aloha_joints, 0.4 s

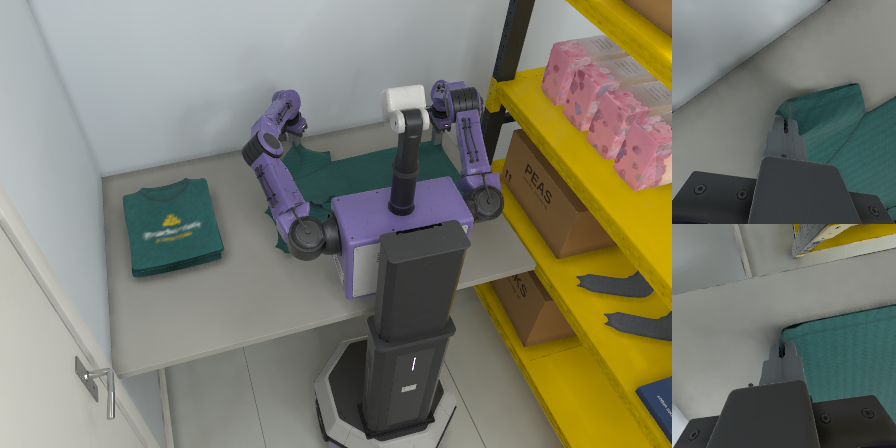R joints 127 4 -13 73 28 -64 88, 601 -350 38, 1 0 -100, -100 -4 -1, 4. L joints 112 17 47 57 -29 -71 4, 684 156 75, 19 -14 -97, -66 -76 -2, 3. Torso joints 650. Base. Camera -900 418 1423, 64 -17 -75, -25 -97 0
[1.952, 0.290, 0.812, 0.992, -0.501, -1.243, 0.068, 0.03, 2.214, 0.064, -0.228, 1.268, 0.482, -1.110, 1.539, 0.05, 0.650, 0.000, 0.000, 0.000]

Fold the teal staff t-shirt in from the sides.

[2.140, 0.398, 0.852, 1.264, -0.558, -1.346, -0.016, 0.01, 2.372, 0.062, -0.239, 1.474, 0.458, -0.956, 1.442, 0.00, 0.649, 0.000, 0.000, 0.000]
